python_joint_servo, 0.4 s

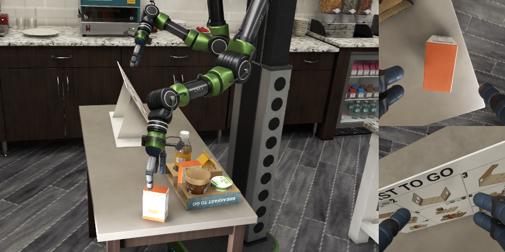R joints 35 -19 133 51 -99 94, 382 -299 302, 31 0 -95, -47 -87 -15, 68, tips 0 -43 146, 12 42 146, -12 42 146. L joints 18 20 67 -25 -55 -139, 605 436 148, 0 0 -100, 63 78 0, 81, tips 0 49 145, 12 -49 147, -12 -49 147. Torso joints 822. Base. Camera 1110 1503 811, -46 -80 -38, -88 48 6
right.servo_j([0.618, -0.329, 2.324, 0.891, -1.722, 1.642])
right.gripper.move(0.068)
right.move_thumb(0.000, -0.043, 0.146)
right.move_index(0.012, 0.042, 0.146)
right.move_middle(-0.012, 0.042, 0.146)
left.servo_j([0.323, 0.349, 1.178, -0.435, -0.957, -2.429])
left.gripper.move(0.081)
left.move_thumb(0.000, 0.049, 0.145)
left.move_index(0.012, -0.049, 0.147)
left.move_middle(-0.012, -0.049, 0.147)
torso.move(0.822)
base.move(0.000, 0.000, 0.000)

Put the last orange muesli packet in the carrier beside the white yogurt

right.gripper.move(0.069)
right.move_middle(-0.012, 0.043, 0.146)
left.servo_j([0.326, 0.355, 1.090, -0.450, -0.875, -2.408])
left.gripper.move(0.073)
left.move_thumb(0.000, 0.043, 0.145)
left.move_index(0.012, -0.044, 0.147)
left.move_middle(-0.012, -0.044, 0.147)
